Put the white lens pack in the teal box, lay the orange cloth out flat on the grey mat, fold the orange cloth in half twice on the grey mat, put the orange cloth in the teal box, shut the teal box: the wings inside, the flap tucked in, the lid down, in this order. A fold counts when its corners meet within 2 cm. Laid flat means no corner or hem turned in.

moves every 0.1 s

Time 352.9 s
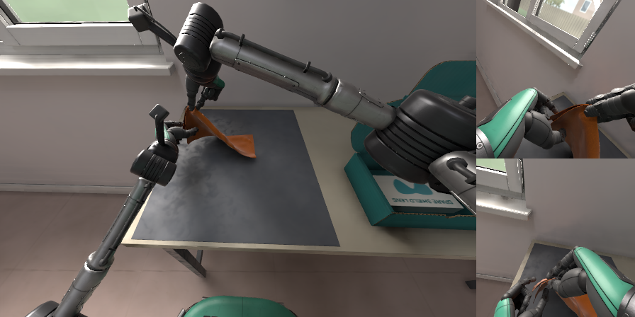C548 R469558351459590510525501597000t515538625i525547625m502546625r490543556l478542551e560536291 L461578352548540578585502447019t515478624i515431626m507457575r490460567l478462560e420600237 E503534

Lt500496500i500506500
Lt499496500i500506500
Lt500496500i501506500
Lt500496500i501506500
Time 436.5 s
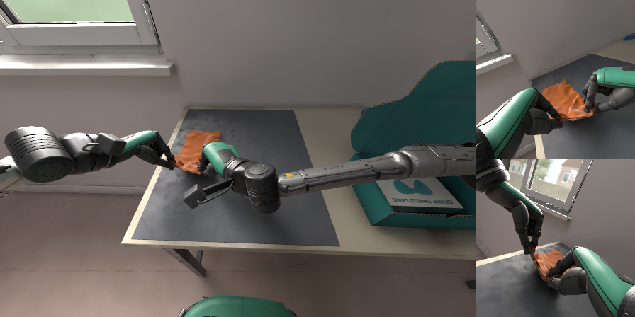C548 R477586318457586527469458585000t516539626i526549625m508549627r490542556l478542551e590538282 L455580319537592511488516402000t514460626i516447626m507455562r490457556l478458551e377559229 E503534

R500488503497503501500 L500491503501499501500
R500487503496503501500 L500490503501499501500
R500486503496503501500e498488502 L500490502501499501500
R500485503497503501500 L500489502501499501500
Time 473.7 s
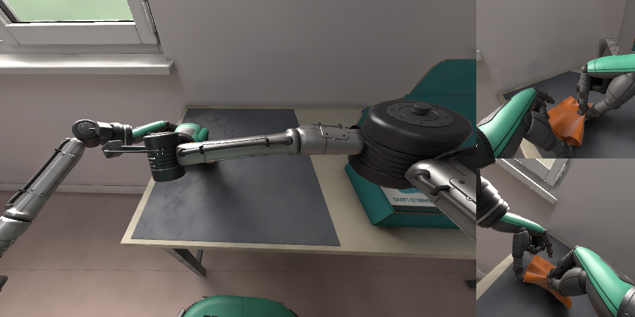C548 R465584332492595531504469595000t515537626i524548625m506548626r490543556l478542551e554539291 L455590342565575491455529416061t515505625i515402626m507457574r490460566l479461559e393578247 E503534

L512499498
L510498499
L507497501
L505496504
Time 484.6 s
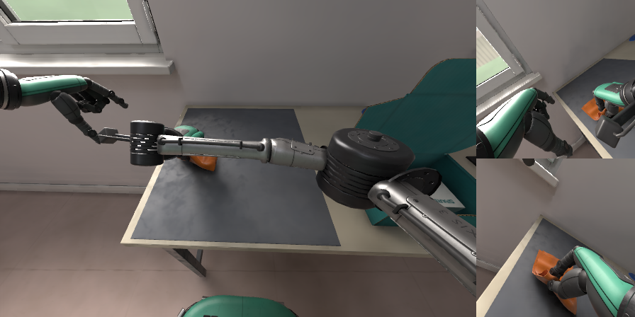C548 R462589334497598518518483597000t515535625i525549625m507551627r490543556l478542550e544548288 L426555329527594519476526406061t515505625i515402626m507457574r490460566l479461559e377558230 E503534

R501494501
R501491502501498500500
R501488502502498500500
R502485503502497500500e505487503
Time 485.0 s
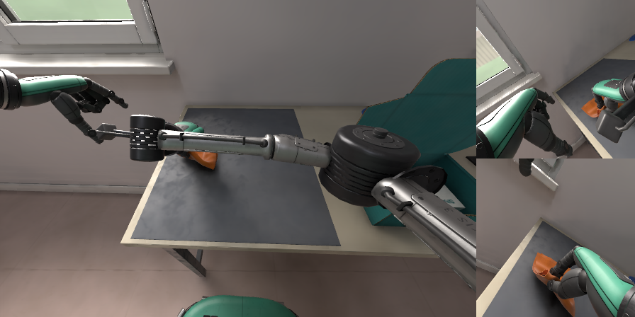C548 R462585335496598520515481597000t515535625i525549625m507551627r490543556l478542550e545547289 L426555329527594519476526406061t515505625i515402626m507457574r490460566l479461559e377558230 E503534

R502483504502497500500e507480504
R502483504502496500500
R502484504502496500500
R502483504502496500500
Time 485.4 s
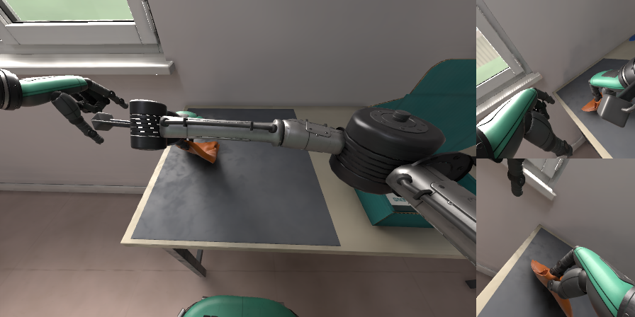C548 R463578337495597522510478597000t515535625i525549625m507551627r490543556l478542550e548541290 L426555329527594519476526406061t515505625i515402626m507457574r490460566l479461559e377558230 E503534

R503482504502495500500
R503483504502495500500
R503484504502495500500e509490501
R503484503502494500500
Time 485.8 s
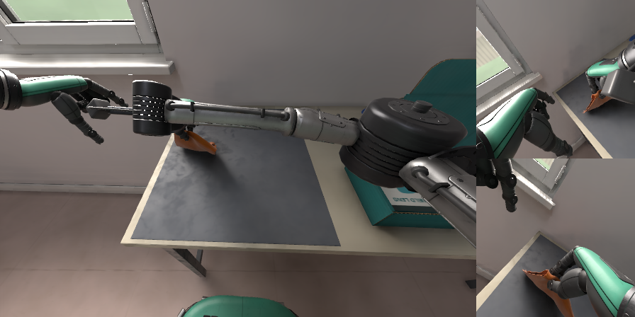C548 R464571339494597525503475597000t515535625i525549625m507551627r490543556l478542550e551537291 L426555329527594519476526406061t515505625i515402626m507457574r490460566l479461559e377558230 E503534

R504484502502494500500
R504485501502494500500
R504484500502494500500
R505484499501493501500
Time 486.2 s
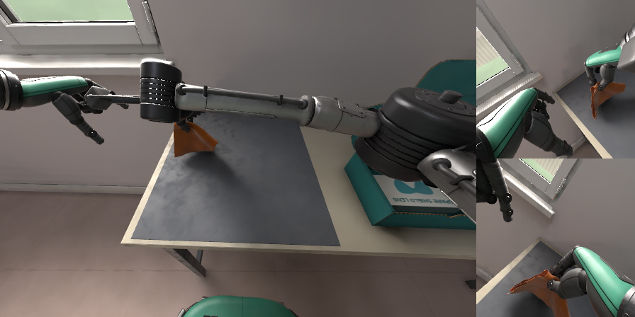C548 R466564339491596527494472596000t515535625i525549625m507551627r490543556l478542550e556535291 L426555329527594519476526406061t515505625i515402626m507457574r490460566l479461559e377558230 E503534

R505484499501493501500
R505484499501493500500
R505484499501493500500
R505486500501494500500e512493499
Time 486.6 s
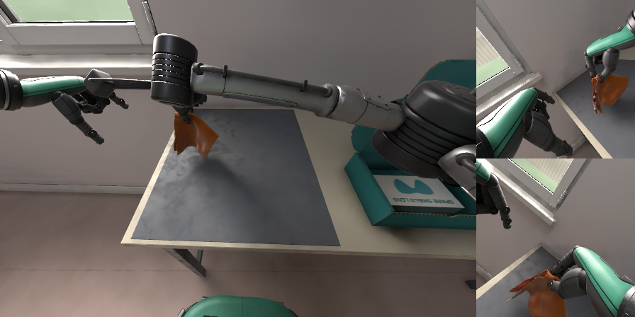C548 R468558339488595527484471594000t515535625i525549625m507551626r490543556l478542550e562533291 L426555329527594519476526406061t515505625i515402626m507457574r490460566l479461559e377558230 E503534

R504488501501495500500
R503492500501496500500
R502495499500497501500
R502497500500498500500
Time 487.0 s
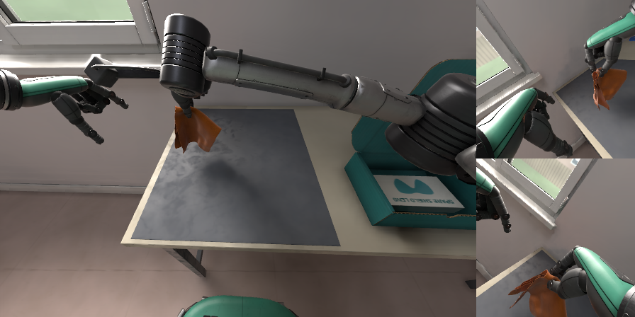C548 R469554339486595528478470593000t515535625i525549625m507551626r490543556l478542550e565531290 L426555329527594519476526406061t515505625i515402626m507457574r490460566l479461559e377558230 E503534

hold
hold
hold
hold
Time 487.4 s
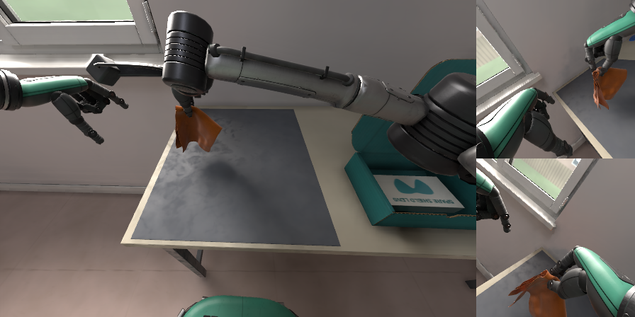C548 R469554339486595528477470592000t515535625i525549625m507551626r490543556l478542550e566531290 L426555329527594519476526406061t515505625i515402626m507457574r490460566l479461559e377558230 E503534

hold
hold
hold
hold
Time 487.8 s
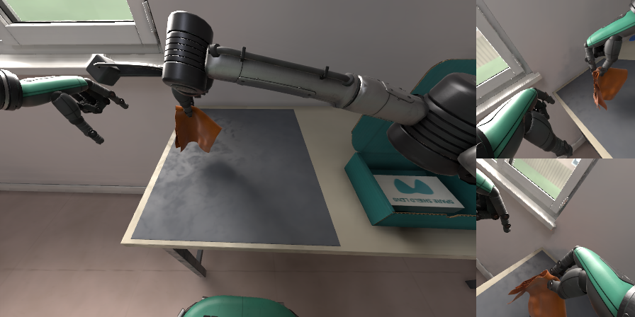C548 R469554339486595528477470592000t515535625i525549625m507551626r490543556l478542550e565531290 L426555329527594519476526406061t515505625i515402626m507457574r490460566l479461559e377558230 E503534

hold
hold
hold
hold
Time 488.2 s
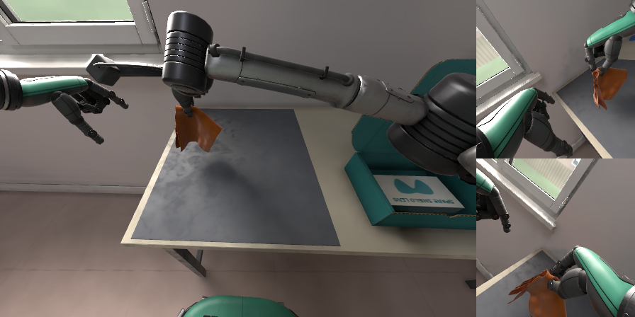C548 R469554339486595528477470592000t515535625i525549625m507551626r490543556l478542550e565531290 L426555329527594519476526406061t515505625i515402626m507457574r490460566l479461559e377558230 E503534

hold
hold
hold
hold
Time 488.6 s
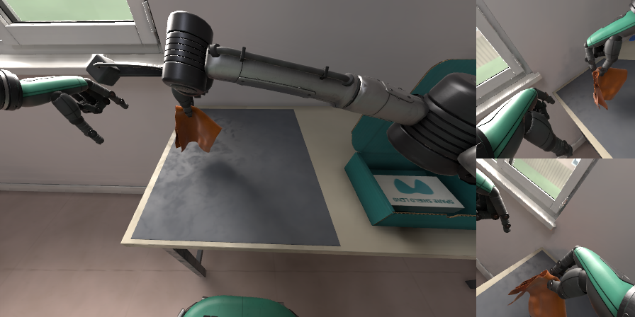C548 R469554339486595528477470592000t515535625i525549625m507551626r490543556l478542550e565531290 L426555329527594519476526406061t515505625i515402626m507457574r490460566l479461559e377558230 E503534

R501498499500498500500
R502496498501496500500
R505493498501494499500
R507491498501492499500
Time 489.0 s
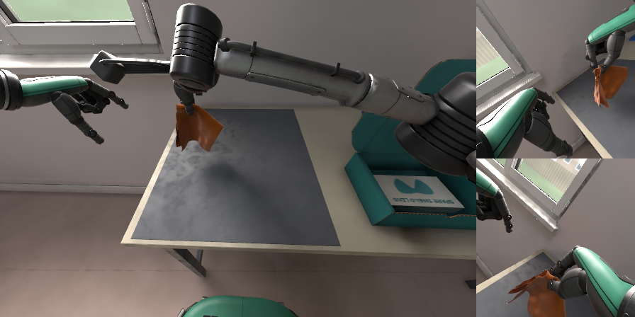C548 R470552339485595528470469590000t515535625i525549625m507551626r490543556l478542550e568531290 L426555329527594519476526406061t515505625i515402626m507457574r490460566l479461559e377558230 E503534

R510489497501490499500
R512488497500489498500
R513487497501488498500
R513487496501488499500
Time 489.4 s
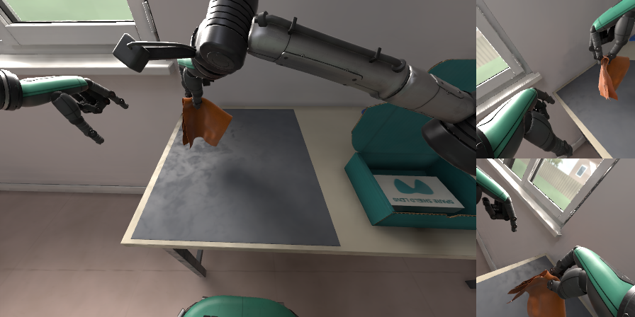C548 R475546337483595526455468583000t515535625i525549625m507551626r490543556l478542550e576530288 L426555329527594519476526406061t515505625i515402626m507457574r490460566l479461559e377558230 E503534

R512488495501487499500
R511488495501487498500e517495494
R512488496501488498500
R513489496501488499500
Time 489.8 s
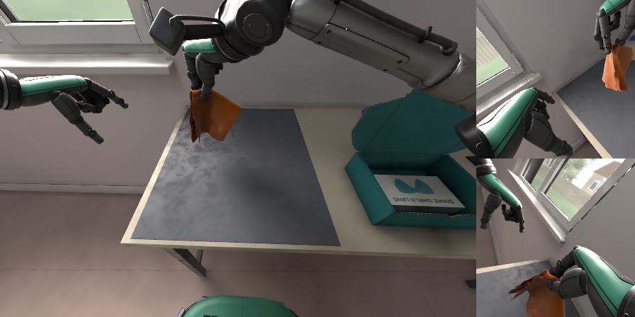C548 R481541335480595525439468573000t516535625i525549625m507551626r490543556l478542550e583529285 L426555329527594519476526406061t515505625i515402626m507457574r490460566l479461559e377558230 E503534

R513490495501488499500
R514490495501488499500
R515491495501488498500m499492496
R515491495501488498500
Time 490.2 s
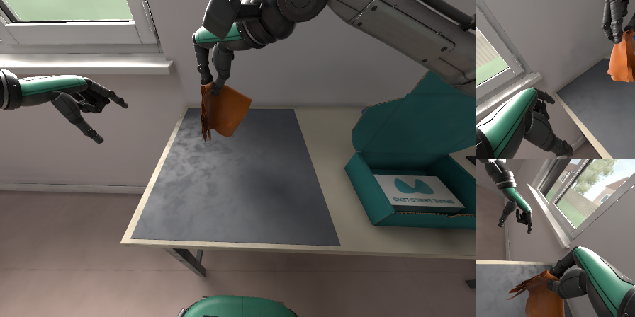C548 R487537333478595523426469560000t516535625i525549625m507550626r490543556l478542550e590529282 L426555329527594519476526406061t515505625i515402626m507457574r490460566l479461559e377558230 E503534

R514493495501489499500
R511494496501491499500
R508496497501493499500
R506497499501495500500
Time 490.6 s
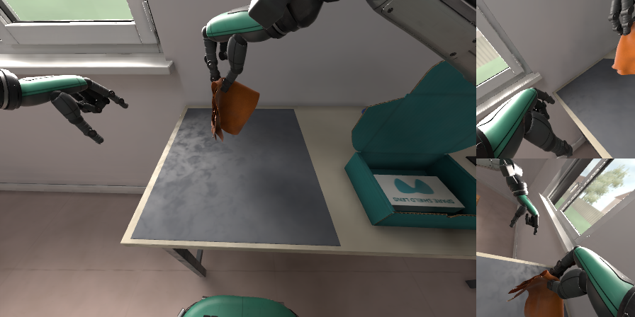C548 R491535331477595522419469549000t516535625i525549625m507550626r490543556l478542550e594530280 L426555329527594519476526406061t515505625i515402626m507457574r490460566l479461559e377558230 E503534

R503498499500498500500
hold
hold
R500500500
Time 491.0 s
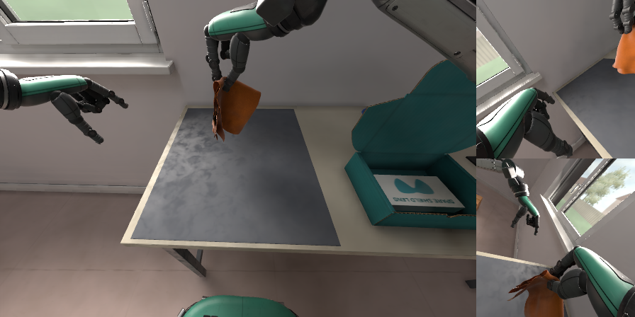C548 R491535331476595521418469548000t516535625i525549625m507550626r490543556l478542550e594531280 L426555329527594519476526406061t515505625i515402626m507457574r490460566l479461559e377558230 E503534

hold
B495496500
B485489500
B473481500
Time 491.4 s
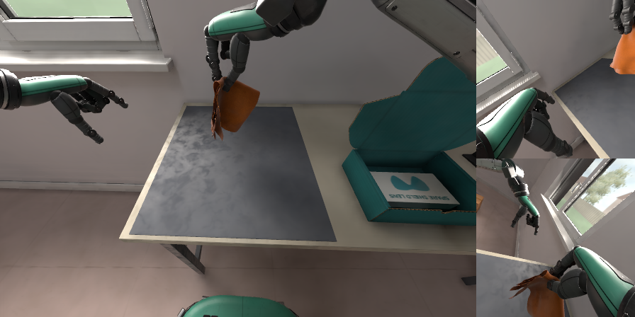C548 R492535331477595521418469549000t516535625i525549625m507550626r490543556l478542550e594530280 L426555329527594518476525406061t515505625i515402626m507457574r490460566l479461559e377557230 E503534

B465475500
B461472500
B462473500
B467477500
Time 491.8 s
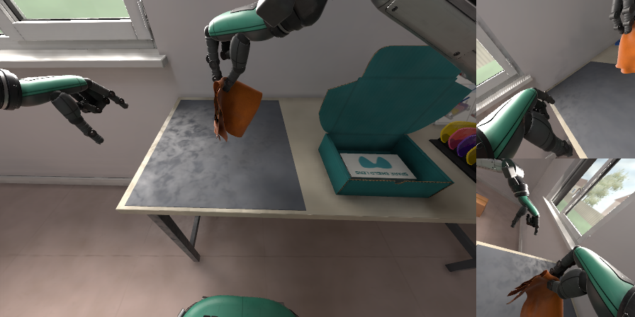C548 R491534331476595522418468548000t516535625i525549625m507550626r490543556l478542550e593531282 L426554329527594519476526407061t515505625i515402626m507457574r490460566l479461559e375558233 E503534

B477484500
B489492500
B497494500
B499487500
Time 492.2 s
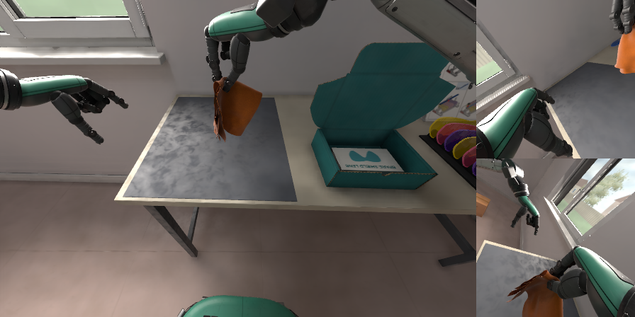C548 R492535331477595521418469548000t516535625i525549625m507550626r490543556l478542550e595531280 L426555329527594519476526406061t515505625i515402626m507457574r490460566l479461559e377558230 E503534

B500477501
B500468501
B499459501
B499452502
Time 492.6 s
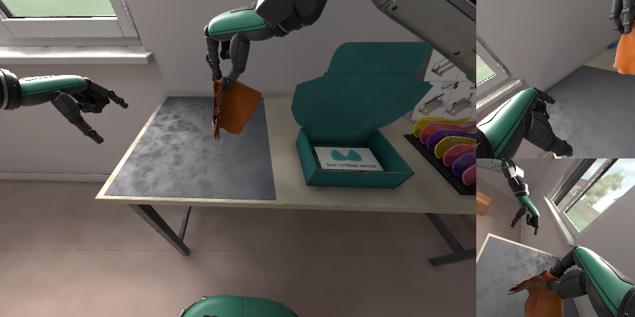C548 R492535331476595521418469548000t516535625i525549625m507550626r490543556l478542550e592531280 L426555329527594519476526407061t515505625i515402626m507457574r490460566l479461559e374558231 E503534

B500446503
B500441502
B499437502
B499435502
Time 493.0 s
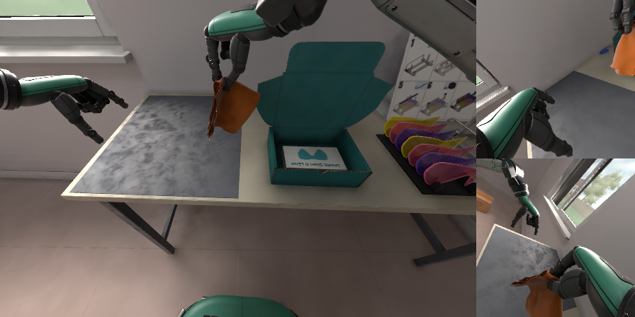C548 R492535331476595521418469548000t516535625i525549625m507550626r490543556l478542550e591531280 L426555329527594519476526406061t515505625i515402626m507457574r490460566l479461559e373558231 E503534

B499435503
B499438503
B500442502
B500446501
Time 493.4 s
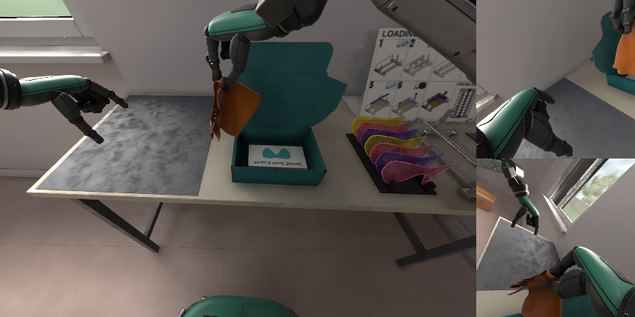C548 R492535331476595521418469548000t516535625i525549625m507550626r490543556l478542550e591531280 L426555329527594519476526407061t515505625i515402626m507457574r490460566l479461559e373558231 E503534

B499453502
B499461502
B500470501
B500480500
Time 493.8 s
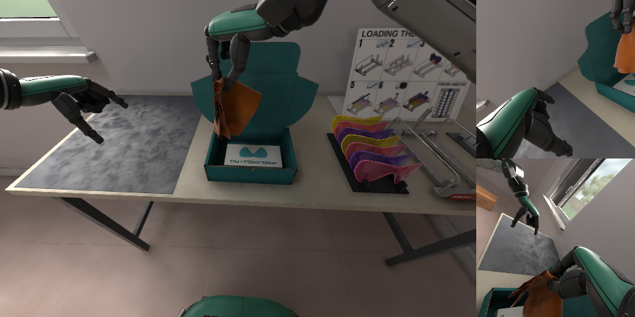C548 R491535331476595522418468548000t516535625i525549625m507550626r490543556l478542550e593531280 L426554329527595519476526407061t515505625i515402626m507457574r490460566l479461559e375558231 E503534

B500490500
hold
hold
hold
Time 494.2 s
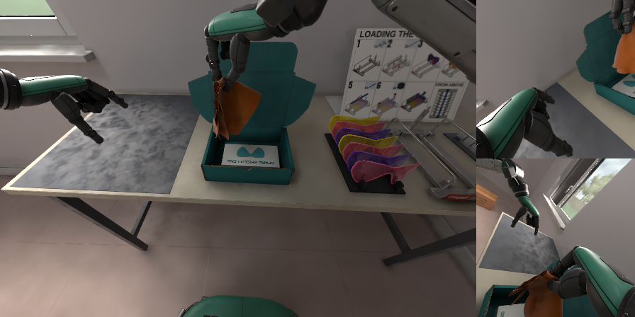C548 R492535331476595521418469548000t516535625i525549625m507550626r490543556l478542550e595531280 L426555329527594519476526406061t515505625i515402626m507457574r490460566l479461559e377558230 E503534

hold
hold
hold
hold
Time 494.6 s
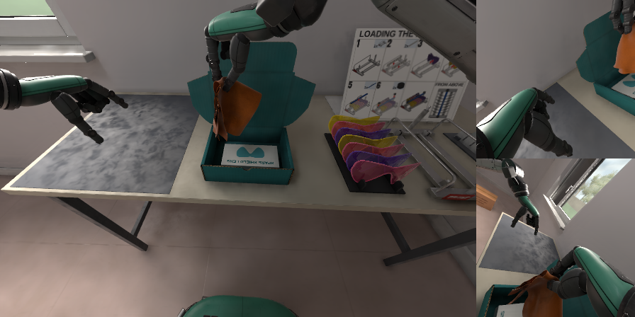C548 R492535331476595521418469548000t516535625i525549625m507550626r490543556l478542550e594531280 L426555329527594519476526406061t515505625i515402626m507457574r490460566l479461559e377558230 E503534

hold
hold
hold
hold
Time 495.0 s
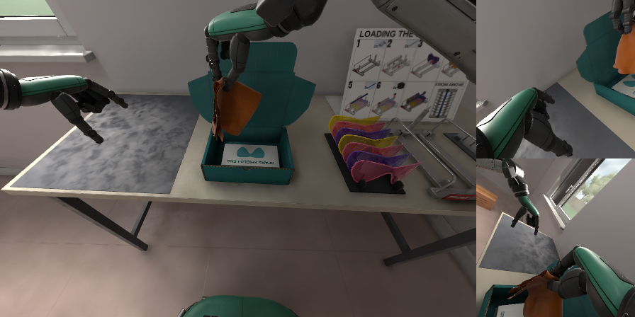C548 R492535331476595521418469548000t516535625i525549625m507550626r490543556l478542550e594531280 L426555329527594519476526406061t515505625i515402626m507457574r490460566l479461559e377558230 E503534

hold
hold
hold
hold
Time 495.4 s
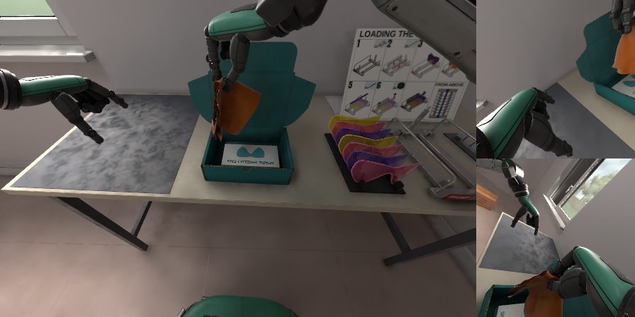C548 R492535331476595521418469548000t516535625i525549625m507550626r490543556l478542550e594531280 L426555329527594519476526406061t515505625i515402626m507457574r490460566l479461559e377558230 E503534

hold
hold
hold
R499500500501499500500
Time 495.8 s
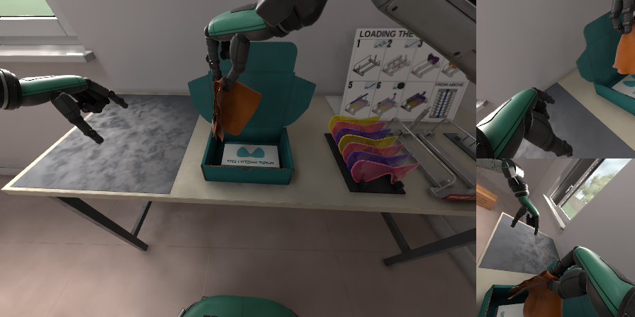C548 R491535331476595522418469548000t516535625i525549625m507550626r490543556l478542550e594531280 L426555329527594519476526406061t515505625i515402626m507457574r490460566l479461559e377558230 E503534

R499500501501498499500
R499501503502497499500
R498502504503496499500
R497505505503495499500
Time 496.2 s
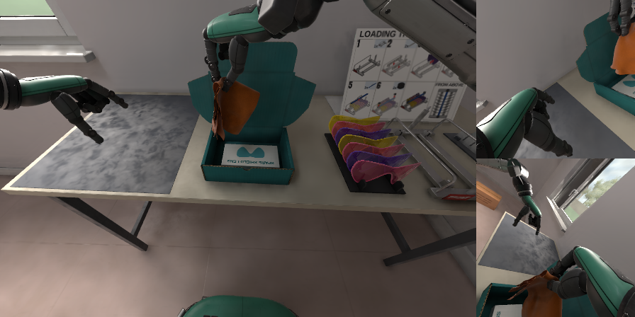C548 R491536333477594524415468543000t516535625i525549625m507550626r490543556l478542550e594531280 L426555329527594519476526406061t515505625i515402626m507457574r490460566l479461559e377558230 E503534

R497506505504494498500
R497508505504493498500
R497509505504493498500
R497510506504494498500
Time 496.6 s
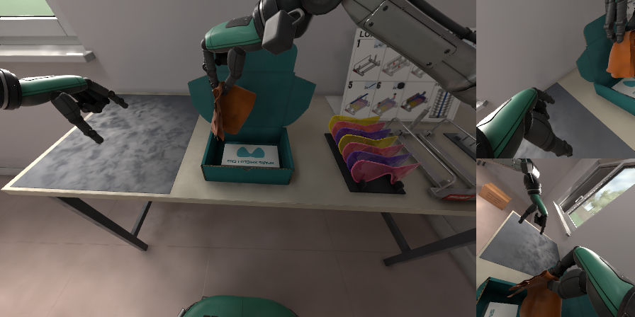C548 R489539335477594527411469532000t516535625i525549625m507550626r490543556l478542550e592534281 L426555329527594519476526406061t515505625i515402626m507457574r490460566l479461559e377558230 E503534

R497510506504494499500
R498512505504493499500
R498513505504493499500
R497513504504494499500
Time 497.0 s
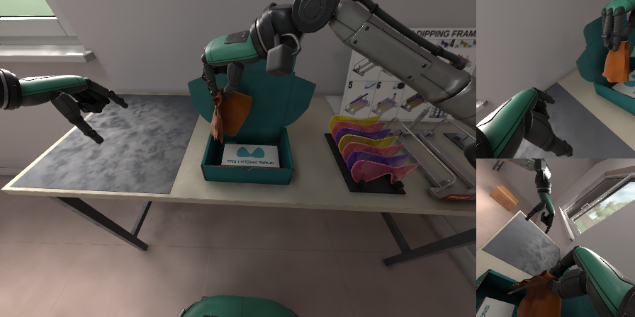C548 R488545338476592530407469521000t516535625i525549625m507550626r490543556l478542550e591537282 L426555329527594519476526406061t515505625i515402626m507457574r490460566l479461559e377558230 E503534

R497512503503496499500
R498509502502497499500
R499507502502497500500
Rt500517495
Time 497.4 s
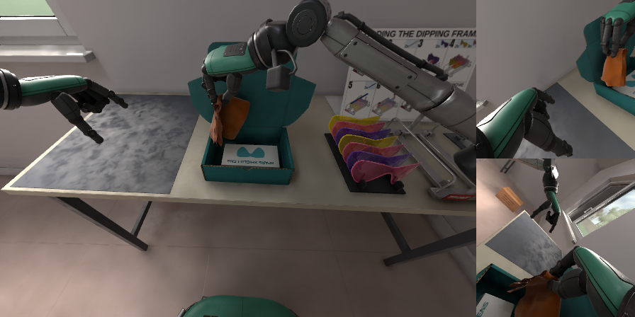C548 R487549339475591532406469516000t516535625i525549625m507550626r490543556l478542550e590540282 L426555329527594519476526406061t515505625i515402626m507457574r490460566l479461559e377558230 E503534

hold
Rm498492496
hold
hold
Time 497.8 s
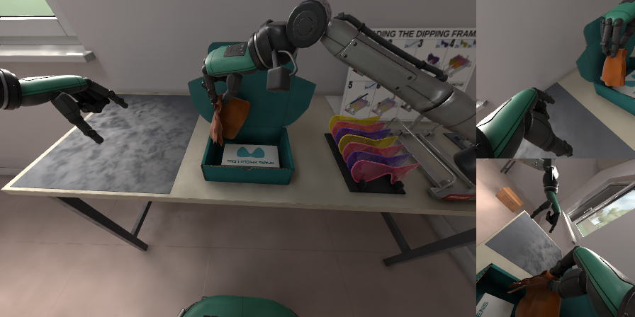C548 R487549339475591532406469515000t516535626i525549625m506550626r490543556l478542550e590540282 L426555329527594519476526406061t515505625i515402626m507457574r490460566l479461559e377558230 E503534

hold
hold
hold
hold
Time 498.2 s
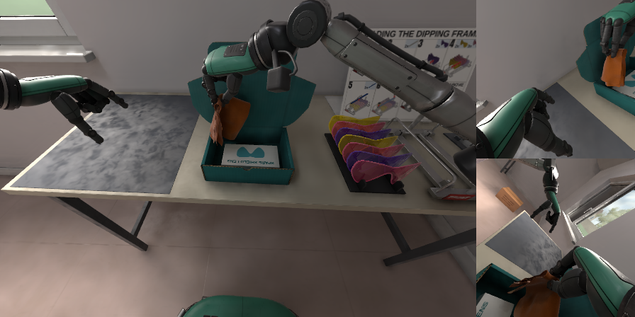C548 R487549339475591532406469516000t516535626i525549625m506550626r490543556l478542550e590540282 L426555329527594519476526406061t515505625i515402626m507457574r490460566l479461559e377558230 E503534

hold
hold
hold
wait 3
R500502499
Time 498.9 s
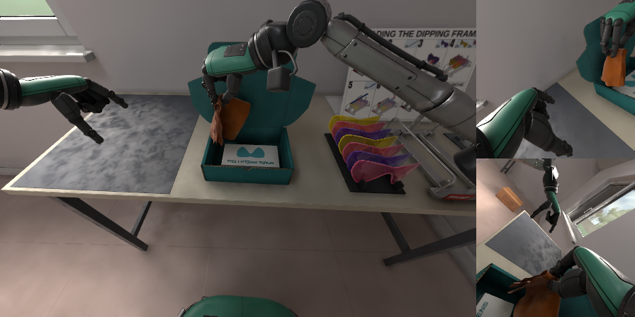C548 R487549339475591532406469516000t516535626i525549625m506550626r490543556l478542550e590540282 L426555329527594519476526406061t515505625i515402626m507457574r490460566l479461559e377558230 E503534

R501504498500499500500
R501506497
R501507496500499501500
R502510496500498501500
